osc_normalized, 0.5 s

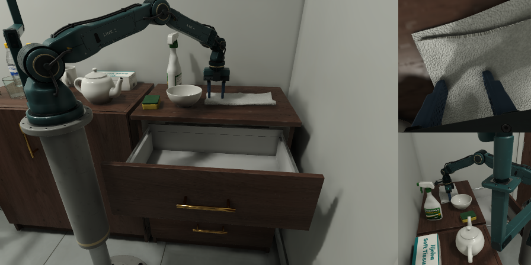R 636 42 222, -1 -1 -100, 73 -68 0, 48. Camera -82 -727 591, 55 69 -47, 78 -63 0

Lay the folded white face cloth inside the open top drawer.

[-0.003, 0.000, -0.034, 0.000, 0.000, 0.000, 0.31]
